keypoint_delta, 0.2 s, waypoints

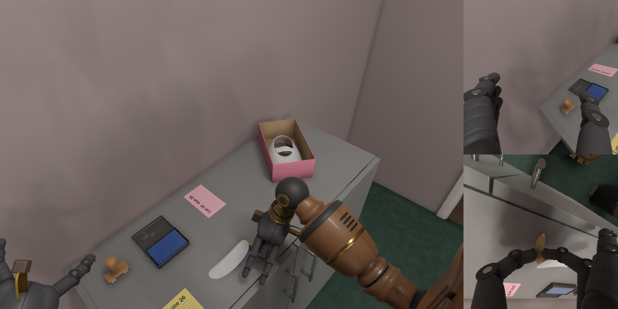R 44 765 469, -29 96 1, -27 -8 -96, 6, tips 0 -15 128, 23 94 137, 0 9 130, -23 93 137. L -370 512 302, -26 31 92, 91 39 13, 126, tips 0 76 145, 23 -74 147, 0 -74 147, -23 -74 147. Camera 788, -3 67 75, 100 5 0

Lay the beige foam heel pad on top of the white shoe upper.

R507472515495499489495498499t500501500i500504497m500499500r500503497 L500500500
